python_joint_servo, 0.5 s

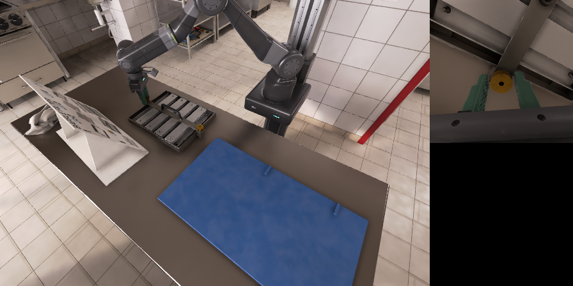R joints 42 58 53 0 69 -164, 503 -489 928, 0 0 -100, 85 53 0, 36. Torso joints 480. Base. Camera 923 223 1510, -51 -37 -78, -57 82 -2
arm.servo_j([0.735, 1.012, 0.931, 0.001, 1.201, -2.860])
arm.gripper.move(0.036)
torso.move(0.480)
base.move(0.000, 0.000, 0.000)

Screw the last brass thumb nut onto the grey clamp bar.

arm.servo_j([0.733, 1.008, 0.942, -0.004, 1.189, -2.876])
arm.gripper.move(0.000)
